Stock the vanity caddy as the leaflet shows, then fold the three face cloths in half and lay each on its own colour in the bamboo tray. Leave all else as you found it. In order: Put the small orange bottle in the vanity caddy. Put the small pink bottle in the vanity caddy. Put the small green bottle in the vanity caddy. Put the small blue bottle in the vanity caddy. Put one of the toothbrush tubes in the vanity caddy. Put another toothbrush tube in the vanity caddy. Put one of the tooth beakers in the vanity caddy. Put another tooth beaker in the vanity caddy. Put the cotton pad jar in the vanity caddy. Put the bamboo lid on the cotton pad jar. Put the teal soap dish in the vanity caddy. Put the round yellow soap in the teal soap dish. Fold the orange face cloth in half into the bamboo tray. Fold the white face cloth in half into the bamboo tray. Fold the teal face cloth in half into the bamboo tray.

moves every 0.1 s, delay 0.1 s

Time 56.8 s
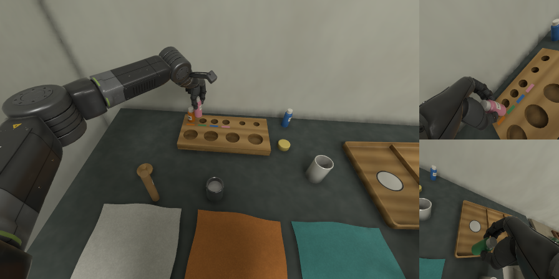C548 R642585295501600500548499588021t515527624i524565625m506563625r490543556l478542551e635547195 L496606395500600497465497406021t516474625i524438626m506437626r490457556l478458551e434555317 E506546

L543504508501503499500
L540507509500504500500
L535517509500504500500
L529522508501503500500
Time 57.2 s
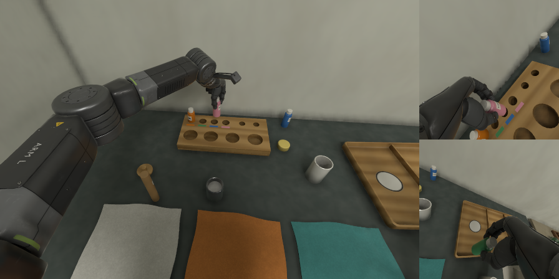C548 R641586295501600500548499588021t515527624i524565625m506563625r490543556l478542551e635547195 L513609399500600497460497409021t516474625i524438626m506437626r490457556l478458551e454558318 E506546

L516524505501502500500
L504520502
L497512501
hold
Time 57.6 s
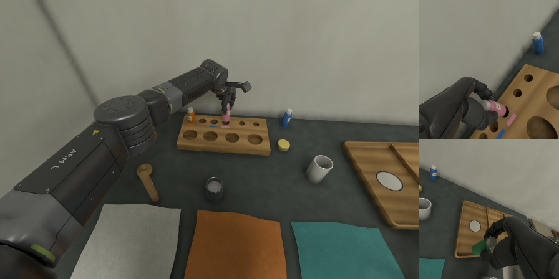C548 R641586295501600500548499588021t515527624i524565625m506563625r490543556l478542551e635547195 L519618401500600497457498410021t516474625i524438626m506437626r490457556l478458551e462562316 E506546

hold
hold
hold
Lt500478493
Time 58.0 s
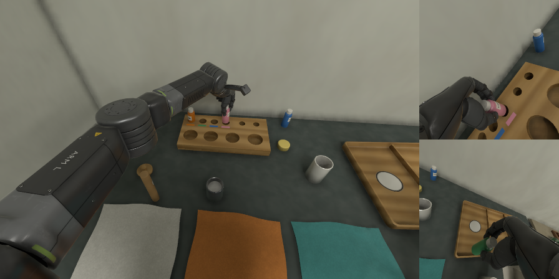C548 R641586295501600500548499588021t515527624i524565625m506563625r490543556l478542551e635547195 L519619401500600498458498409021t516474625i524438626m506437626r490457556l478458551e462562316 E506546

L499498499
hold
L499498499
hold
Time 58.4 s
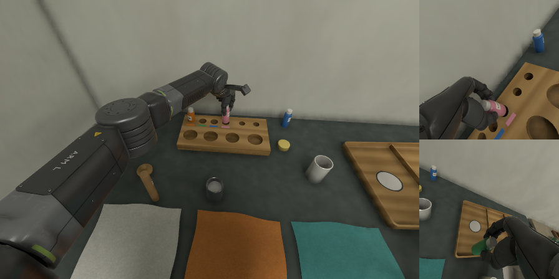C548 R641586295501600500548499588021t515527624i524565625m506563625r490543556l478542551e635547195 L519619401500600498458498409021t515474624i524438626m506437626r490457556l478458551e462562316 E506546

hold
L500499499499500500500
L501500499499500501500
L501501499499500501500
L500502500499500502500
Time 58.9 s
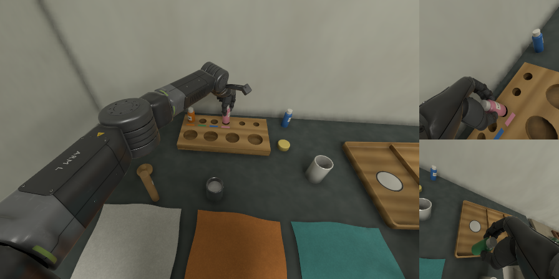C548 R641586295501600500548499588021t515527624i524565625m506563625r490543556l478542551e635547195 L520619401499600497457497410021t515474624i524438626m506437626r490457556l478458551e465562315 E506546

L500503500
L501503499
L499503499
L499503500
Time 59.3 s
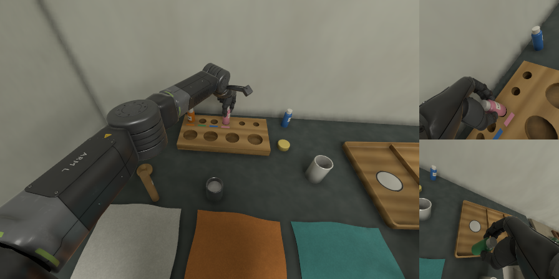C548 R641586295501600500548499588021t515527624i524565625m506563625r490543556l478542551e635547195 L520621401498600496458495410021t515474624i524438626m506437626r490457556l478458551e468562315 E506546

L499502500
L500501499
L499500499
hold
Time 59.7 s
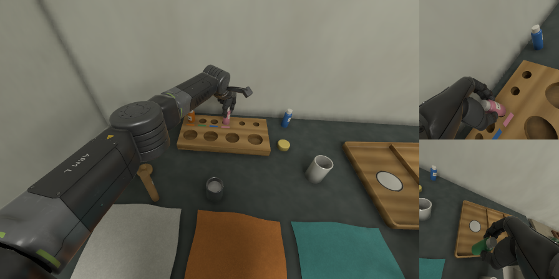C548 R641586295501600500548499588021t515527624i524565625m506563625r490543556l478542551e635547195 L520622401498600496458495410021t515474624i524438626m506437626r490457556l478458551e469563314 E506546

hold
hold
L498500500
L498501500
L498503499
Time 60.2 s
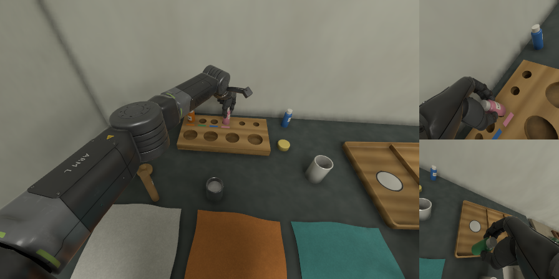C548 R641586295501600500548499588021t515527624i524565625m506563625r490543556l478542551e635547195 L520622401498600496458495410021t515474624i524438626m506437626r490457556l478458551e469563314 E506546

L498504499
L498505499
L499505499t502478494i498511496
L499505499
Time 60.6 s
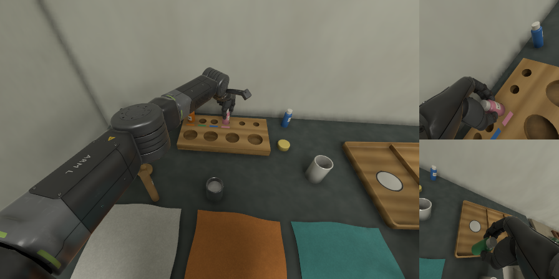C548 R641586295501600500548499588021t515527624i524565625m506563625r490543556l478542551e635547195 L520624401498600496458495410021t515474624i524438626m506437626r490457556l478458551e470564314 E506546

L499504499
L499503499
L499502499
hold
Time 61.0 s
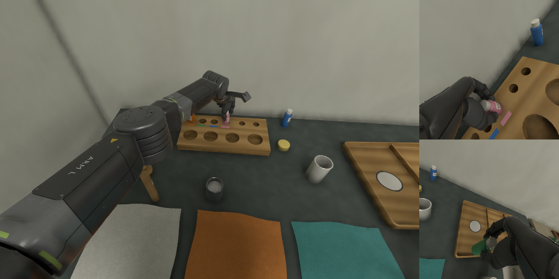C548 R641586295501600500548499588021t515527624i524565625m506563625r490543556l478542551e635547195 L520626401498600496458495410021t515474625i524439625m506437626r490457556l478458551e471565313 E506546

hold
Lt501483496i498508498m500509497
Lt500494499i499503499m500503499
L498502499t500501500i500499500m500499500
Lt500501500i500499500m500499500
Lt500502500i500498500m500498500
Lt500502500i500498500m500498500
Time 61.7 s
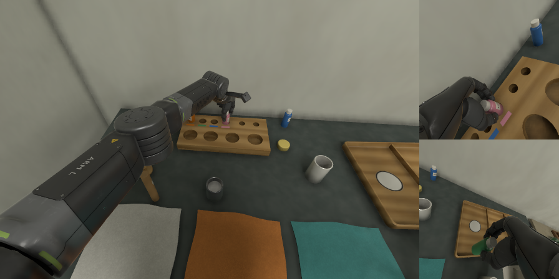C548 R641586295501600500548499588021t515527624i524565625m506563625r490543556l478542551e635547195 L519626401498600496458495410025t515476625i524437626m506435626r490457556l478458551e470565313 E506546

Lt500505500i500493500m500493500r500501502l500501501
Lt500509499i500487499m500489499r500503503
Lt500511499i500485499m500487499r500500505l501502505
Lt500506500i500490500r500501504l500501503
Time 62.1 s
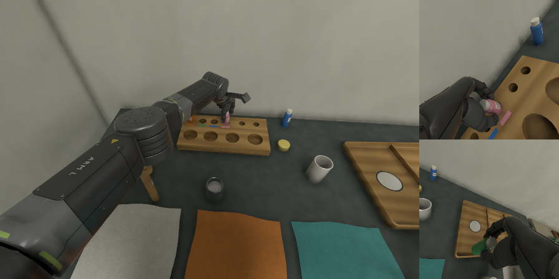C548 R641586295501600500548499588021t515527624i524565625m506563625r490543556l478542551e635547195 L519627401498600496458495410036t515481625i524430625m506429626r490459557l478459551e470565313 E506546

Lr500500507l501502506
Lr500501505
Lr500500504l501501504
hold
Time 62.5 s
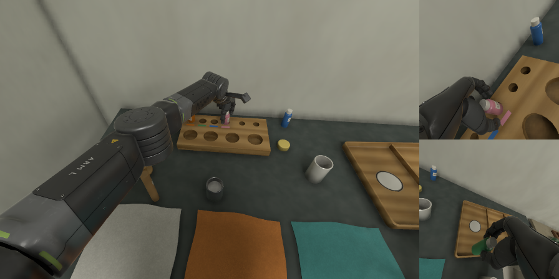C548 R641586295501600500548499588021t515527624i524565625m506563625r490543556l478542551e635547195 L519627401498600496458495410052t515487625i524420625m506420625r490460565l479461558e470565313 E506546

Lr500500501
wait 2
R493499509500499500500 L499491500
R487500519500497500500 L499482500
R480501531500496500500 L499472500
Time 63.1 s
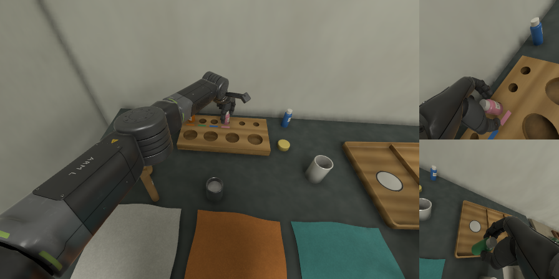C548 R640586297501600500547499588021t515527624i524565625m506563625r490543556l478542551e637547199 L519625401498600496458495410052t515487625i524420625m506420625r490460566l479461559e469564314 E506546

R475501537500495500500 L497467499
R473502540500495499500 L496465496500502499500e477482508
R473502540500495499500 L493467492500504499500
R473501539500495500500 L490470485500505499500
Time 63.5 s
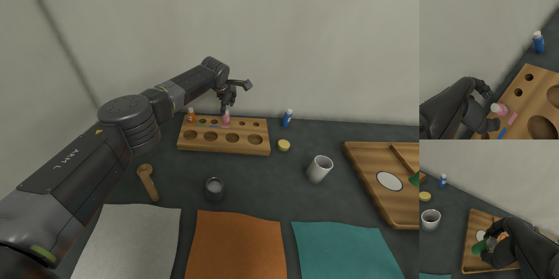C548 R630587312501600500541499591021t515528624i524565625m506563625r490543556l478542551e641548217 L519612400498600496456496410052t515487625i524420625m506420625r490460566l479461559e459557317 E506546

R473501538500494500500 L488472480500505499500
R472501536501494500500 L487476476500505499500
R470502537501495500500 L486478474500505499500
R470502538500495500500 L485480473500505499500
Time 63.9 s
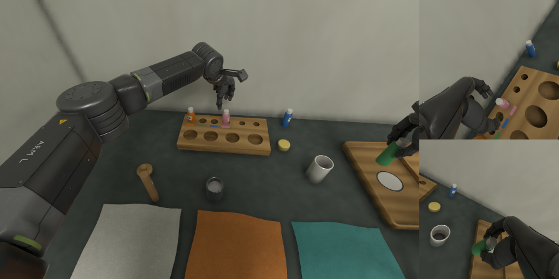C548 R619588328501600500533500594021t515528624i524565625m506563625r490543556l478542551e641549236 L515602392499600497450497414052t515487625i524420625m506420625r490460566l479461559e442553317 E506546

R471502538500495499500e492502545 L485484472500505499500
R470503537501494499500e490501543 L486488470499507499500e467494495
R468503536501494500500 L486490469499508499500e469495494
R467504535500495500500 L486491468499509499500e471497492
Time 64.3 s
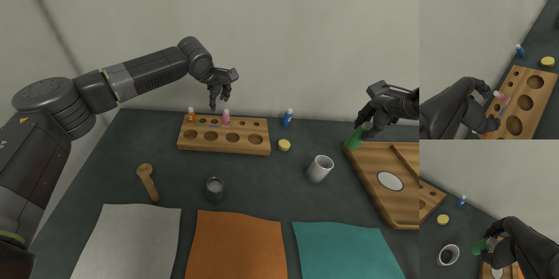C548 R607589344502600500526500597021t515528624i524565625m506563625r490543556l478542551e637550253 L509595380500600498443498418052t515487625i524420625m506420625r490460566l479461559e428550315 E506546

R468503536501495500500 L487491468500510499500
R468504535501494500500 L487493468500510500500
R468506534500494500500 L487494468499509500500
R467504534501494499500 L487493468499509500500
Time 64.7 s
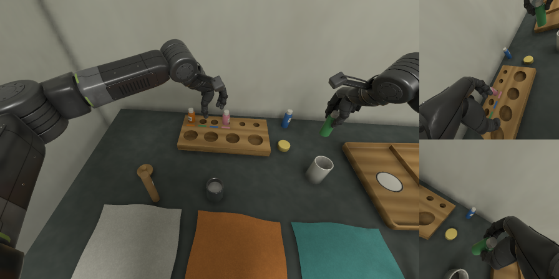C548 R594593360501600500518500598021t515528624i524565625m506563625r490543556l478542551e629551270 L504593368500600498432499426052t515487625i524420625m506420625r490460566l479461559e417551311 E506546

R467504534501495499500 L486494467499509500500
R465504533501495500500 L486495467500509500500
R463505533501495500500 L486495468500508500500e477497488
R462505532501494500500 L486496467499508500500
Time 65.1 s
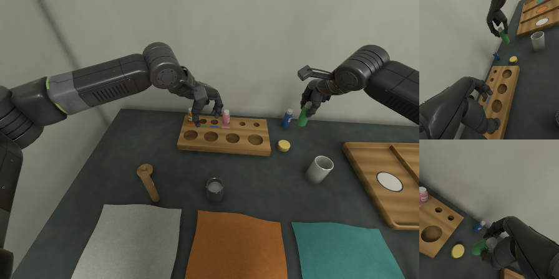C548 R581595374501600500511500599021t515528624i524565625m506563625r490543556l478542551e617553284 L499591354500600498424499435052t515487625i524420625m506420625r490460566l479461559e407551306 E506546

R463504531500494500500 L486497467499508500500
R463503531501495500500 L486497466499508500500
R463503530501495500500 L486498468500508500500
R464504529501495500500 L487498468500508500500
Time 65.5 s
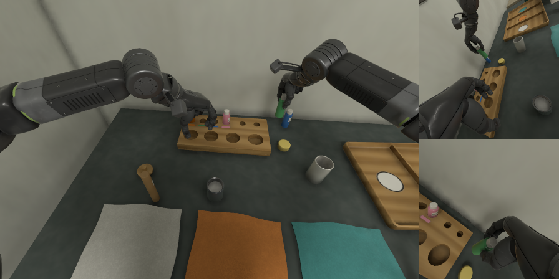C548 R565597387502600500503500600021t515528624i524565625m506563625r490543556l478542551e602554296 L494590341500600498417498444052t515487625i524420625m506420625r490460566l479461559e399551300 E506546

R466505528501495500500 L489499468499508500500
R472504522501496500500 L491499473499506500500
R480502514501497500500 L494498481500504500500
R490501507 L497498490500502500500
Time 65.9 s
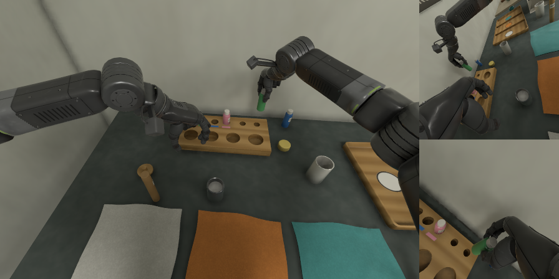C548 R552600398501600500496500600021t515528624i524565625m506563625r490543556l478542551e587555303 L490590330500600498412499453052t515487625i524420625m506420625r490460566l479461559e393551295 E506546

hold
hold
hold
hold
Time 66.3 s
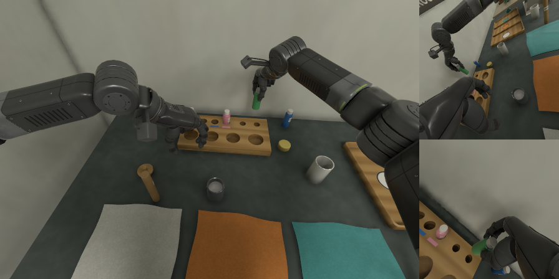C548 R551600399501600501495499600021t515528624i524565625m506563625r490543556l478542551e585555303 L489590328500600498411498454052t515487625i524420625m506420625r490460566l479461559e393551295 E506546

R501498498
L501499498
R501498498 L502499498
R501499498
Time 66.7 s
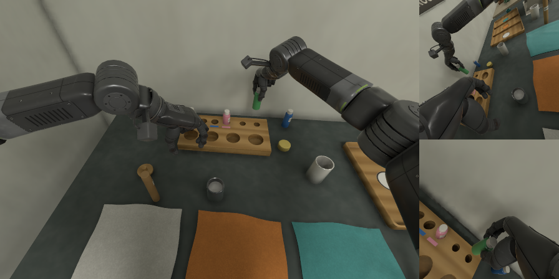C548 R551600399501600501495499600021t515528624i524565625m506563625r490543556l478542551e586555303 L489590328500600498411498454052t515487625i524420625m506420625r490460566l479461559e393551295 E506546

hold
hold
B500500501
B500500510
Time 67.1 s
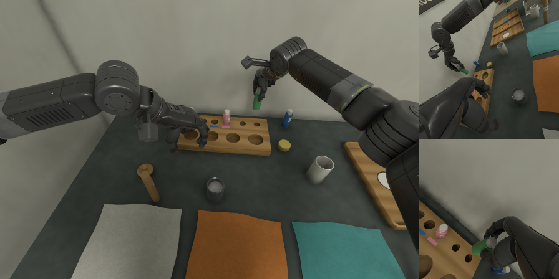C548 R551600399501600501495499600021t515528624i524565625m506563625r490543556l478542551e586555303 L489590328499600498411498454052t515487625i524420625m506420625r490460566l479461559e393551295 E506546

B499500526
B498500544
B497501557
B497501565
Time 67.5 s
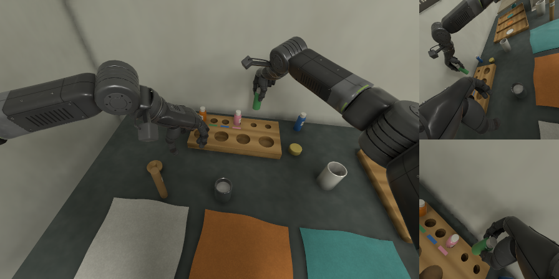C548 R551600399501600501495499600021t515528624i524565625m506563625r490543556l478542551e586555303 L489590328499600498411498454052t515487625i524420625m506420625r490460566l479461559e392551295 E506546

B497500565
B497500558
B498500545
B499500527
